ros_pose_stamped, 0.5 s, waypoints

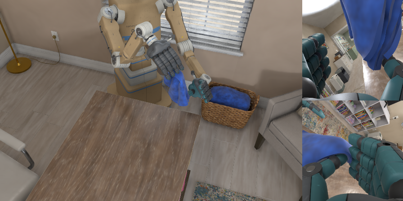R 775 -134 1153, 82 24 -53, 58 -28 77, 0, tips 0 -24 177, 43 2 183, 14 2 183, -14 2 183, -43 2 183. L 816 -12 939, 59 -73 34, -50 -66 -55, 114, tips 0 71 181, 43 -69 184, 14 -69 184, -14 -69 184, -43 -69 184. Camera 1728 -751 2145, -61 31 -73, 45 89 0
right_pose: {position: {x: 0.7747, y: -0.1339, z: 1.1529}, orientation: {x: 0.666, y: 0.566, z: 0.443, w: 0.198}}
right_gripper: {position: 0.0003}
right_thumb: {thumb_x: 0.0000, thumb_y: -0.0245, thumb_z: 0.1771}
right_index: {index_x: 0.0427, index_y: 0.0016, index_z: 0.1831}
right_middle: {middle_x: 0.0142, middle_y: 0.0017, middle_z: 0.1831}
right_ring: {ring_x: -0.0142, ring_y: 0.0017, ring_z: 0.1831}
right_little: {little_x: -0.0427, little_y: 0.0016, little_z: 0.1831}
left_pose: {position: {x: 0.8161, y: -0.0123, z: 0.9392}, orientation: {x: 0.416, y: -0.397, z: 0.811, w: 0.108}}
left_gripper: {position: 0.1141}
left_thumb: {thumb_x: 0.0000, thumb_y: 0.0713, thumb_z: 0.1806}
left_index: {index_x: 0.0427, index_y: -0.0685, index_z: 0.1837}
left_middle: {middle_x: 0.0142, middle_y: -0.0685, middle_z: 0.1837}
left_ring: {ring_x: -0.0142, ring_y: -0.0685, ring_z: 0.1837}
left_little: {little_x: -0.0427, little_y: -0.0685, little_z: 0.1837}

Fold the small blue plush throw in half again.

right_pose: {position: {x: 0.7747, y: -0.1332, z: 1.1531}, orientation: {x: 0.667, y: 0.566, z: 0.443, w: 0.198}}
right_gripper: {position: 0.0000}
right_thumb: {thumb_x: 0.0000, thumb_y: -0.0078, thumb_z: 0.1712}
right_index: {index_x: 0.0427, index_y: -0.0071, index_z: 0.1789}
right_middle: {middle_x: 0.0142, middle_y: -0.0071, middle_z: 0.1789}
right_ring: {ring_x: -0.0142, ring_y: -0.0071, ring_z: 0.1789}
right_little: {little_x: -0.0427, little_y: -0.0065, little_z: 0.1786}
left_pose: {position: {x: 0.8188, y: -0.0070, z: 0.9432}, orientation: {x: 0.416, y: -0.398, z: 0.811, w: 0.106}}
left_gripper: {position: 0.1153}
left_thumb: {thumb_x: 0.0000, thumb_y: 0.0724, thumb_z: 0.1805}
left_index: {index_x: 0.0427, index_y: -0.0687, index_z: 0.1836}
left_middle: {middle_x: 0.0142, middle_y: -0.0687, middle_z: 0.1836}
left_ring: {ring_x: -0.0142, ring_y: -0.0687, ring_z: 0.1836}
left_little: {little_x: -0.0427, little_y: -0.0687, little_z: 0.1836}
